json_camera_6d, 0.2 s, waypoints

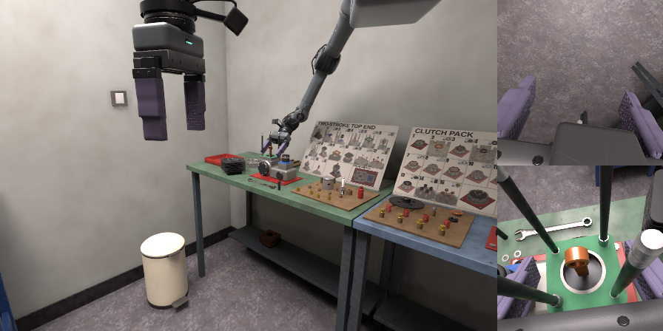R 110 -67 1340, -55 76 -34, -69 -19 70, 94. L -100 -56 378, 1 97 25, 30 -25 92, 94. Base. Camera 403, -1 -97 -25
{"right": {"position": [0.110, -0.067, 1.340], "rotation": [-0.463, -0.624, -0.630, -0.691, -0.190, 0.697], "gripper": 0.094}, "left": {"position": [-0.100, -0.056, 0.378], "rotation": [-0.955, -0.066, 0.290, 0.297, -0.246, 0.923], "gripper": 0.094}, "base": [0.000, 0.000, 0.000]}

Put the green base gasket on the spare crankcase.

{"right": {"position": [0.110, -0.066, 1.340], "rotation": [-0.462, -0.623, -0.631, -0.691, -0.192, 0.696], "gripper": 0.094}, "left": {"position": [-0.100, -0.056, 0.378], "rotation": [-0.955, -0.067, 0.289, 0.297, -0.246, 0.923], "gripper": 0.094}, "base": [0.000, 0.000, 0.000]}
